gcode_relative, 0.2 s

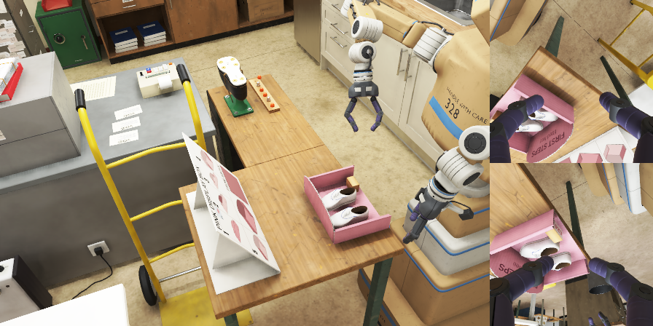R 303 -201 186, 15 47 -87, -87 49 11, 37, tips 0 -27 146, 0 27 146. L 405 198 176, 18 -18 -97, 73 69 1, 60, tips 0 39 146, 0 -38 147. Base. Camera 930 716 1026, -17 -73 -67, -94 31 -10

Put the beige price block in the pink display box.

M2
